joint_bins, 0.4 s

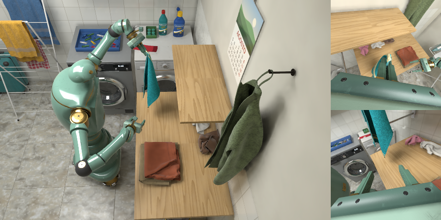R joints 91 83 -81 130 136 -43 -28, 422 -185 1097, 31 83 -47, 94 -35 0, 70. L joints 140 36 -75 90 136 -101 61, 487 110 1411, 61 -42 -67, -57 -82 0, 3. Torso joints 307. Base. Camera 500 -1130 2450, 6 60 -80, 100 -6 3

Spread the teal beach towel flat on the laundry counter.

128 128 128 128 128 128 128 162 128 128 128 128 128 128 128 0 128 128 128 128
